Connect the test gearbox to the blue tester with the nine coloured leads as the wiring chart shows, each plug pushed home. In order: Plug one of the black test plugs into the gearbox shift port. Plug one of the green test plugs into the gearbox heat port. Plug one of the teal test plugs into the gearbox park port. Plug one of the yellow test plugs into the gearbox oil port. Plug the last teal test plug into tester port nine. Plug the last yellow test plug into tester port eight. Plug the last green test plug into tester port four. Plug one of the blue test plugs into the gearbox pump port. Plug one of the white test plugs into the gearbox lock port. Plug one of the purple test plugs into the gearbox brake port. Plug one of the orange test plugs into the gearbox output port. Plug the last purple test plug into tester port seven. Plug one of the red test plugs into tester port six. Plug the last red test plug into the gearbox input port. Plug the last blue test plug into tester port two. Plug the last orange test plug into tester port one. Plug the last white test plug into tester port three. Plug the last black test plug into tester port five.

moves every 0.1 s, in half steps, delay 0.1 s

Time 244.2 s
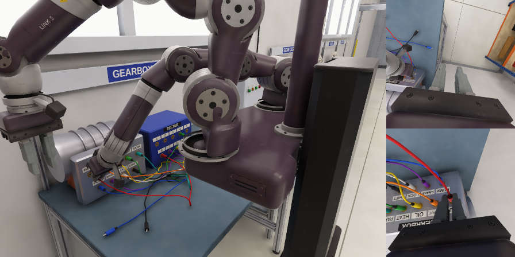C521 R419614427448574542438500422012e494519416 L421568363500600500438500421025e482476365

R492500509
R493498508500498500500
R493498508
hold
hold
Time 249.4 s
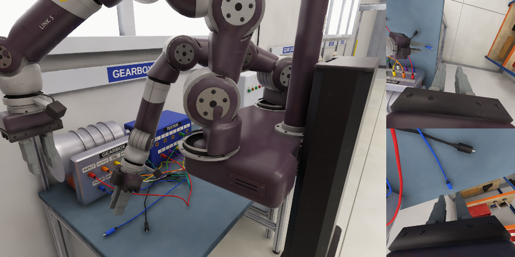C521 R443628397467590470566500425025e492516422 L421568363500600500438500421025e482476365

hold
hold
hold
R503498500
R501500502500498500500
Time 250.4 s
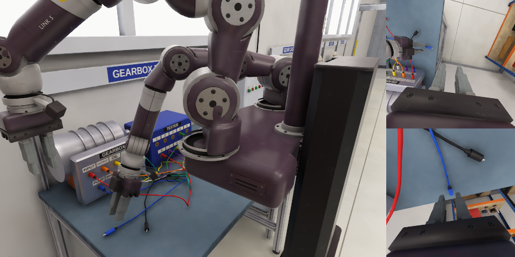C521 R442632397470590468572500431025e492518423 L421568363500600500438500421025e482476365

R485542484500498500500
R494538492
R499528498
R503520500
R503508500
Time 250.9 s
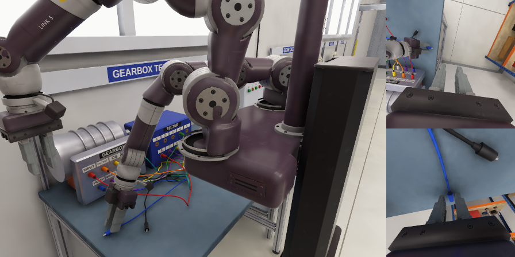C521 R439641395470590468573500431025e491529421 L421568363500600500438500421025e482476365

R503502500
hold
R503498500500500500475
hold
hold
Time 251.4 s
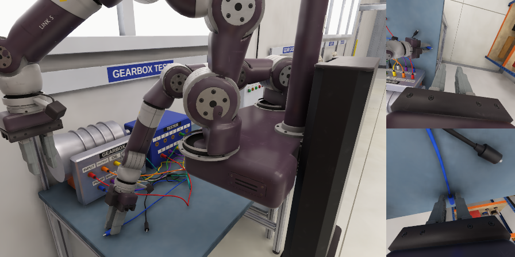C521 R438642395470590468573500431014e491531422 L421568363500600500438500421025e482476365

hold
hold
hold
R507454502500502500500
R512412506500506500500
R530396515500516500500
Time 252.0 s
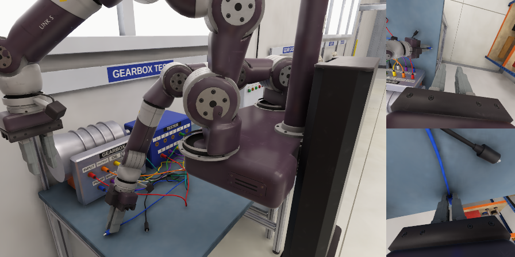C521 R438636395469590468572500430012e492522422 L421568363500600500438500421025e482476365

R547406524500526500500
R558416538500534500500
R562428550502536499500
R558442564500536497500
R552454576500536497500
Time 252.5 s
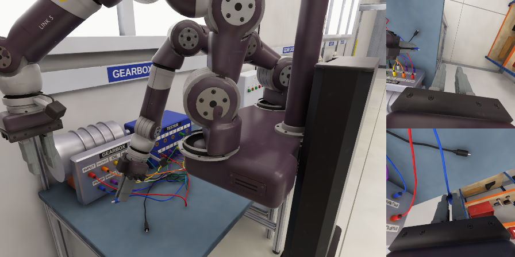C521 R448616402462589476554500416012e499501423 L421568363500600500438501421025e482476365

R543470591502538499500
R538480600502538499500
R534488605502538499500
R533490606500538500500
R533490604500538500500
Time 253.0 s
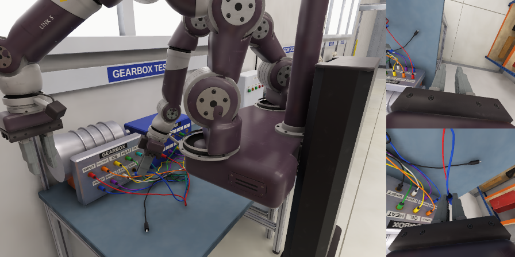C521 R459608425457590489524500403012e507490434 L421568363500600500438500421025e482476365

R533488601502538499500
R534488598503538500500
R534488598503538500500
R536490604502540499500
R536490607502540499500
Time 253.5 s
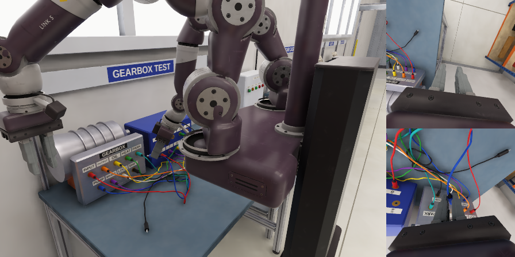C521 R468605453456590505487499401012e512486449 L421568363500600500438500421025e482476365

R536492607502538499500
R536492607503538500500
R537492606503538500500
R537492606502538499500
R534492605500538500500
